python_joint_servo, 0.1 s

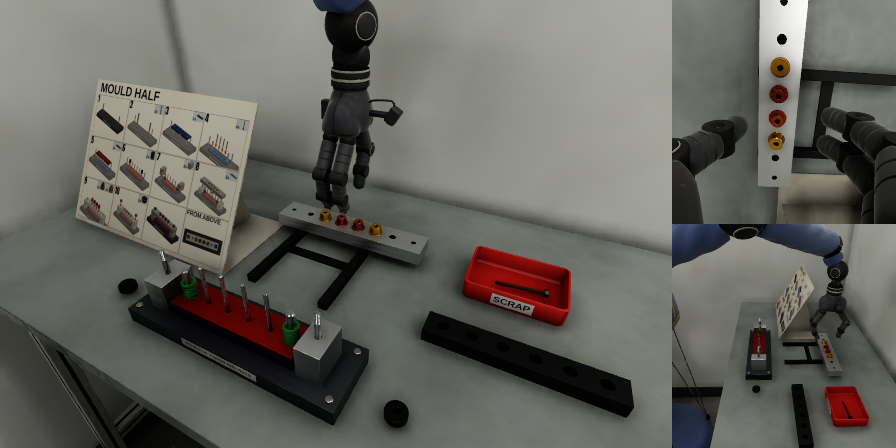R joints 118 23 -124 87 -69 27 -29, 866 -147 119, -2 0 -100, -100 -1 2, 70, tips 0 -47 177, 15 46 178, -15 45 178. Torso joints 605. Base. Camera 319 -419 435, 74 40 -54, 47 -88 -1
arm.servo_j([2.066, 0.396, -2.173, 1.523, -1.203, 0.480, -0.502])
arm.gripper.move(0.070)
arm.move_thumb(0.000, -0.047, 0.177)
arm.move_index(0.015, 0.046, 0.178)
arm.move_middle(-0.015, 0.045, 0.178)
torso.move(0.605)
base.move(0.000, 0.000, 0.000)

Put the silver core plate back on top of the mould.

arm.servo_j([2.062, 0.394, -2.174, 1.514, -1.198, 0.468, -0.506])
arm.gripper.move(0.071)
arm.move_thumb(0.000, -0.048, 0.177)
arm.move_middle(-0.015, 0.046, 0.178)
base.move(0.000, 0.000, 0.001)
